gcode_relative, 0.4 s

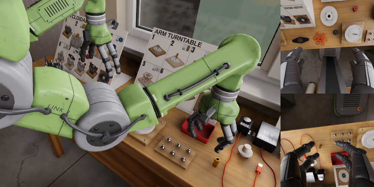R 416 -358 946, -1 0 -100, 0 100 0, 56, tips 18 -41 147, 18 31 147, -18 31 147, -18 -31 147. L 384 62 1016, 0 0 -100, 0 -100 0, 126, tips 18 74 147, 18 -74 147, -18 -74 147, -18 74 147. Base. Camera -8 -455 1389, 61 50 -62, 66 -75 4

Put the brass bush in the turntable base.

T1 G91 G1 X37.9 Y-20.3 Z-19.8 A0.0 B0.0 C0.0 S41.0
T1 M100 (thumb) 0.0 8.2 -0.9
T1 M100 (index) 0.0 -9.7 -1.9
T1 M100 (middle) 0.0 -9.7 -1.9
T1 M100 (ring) 0.0 9.8 -1.9
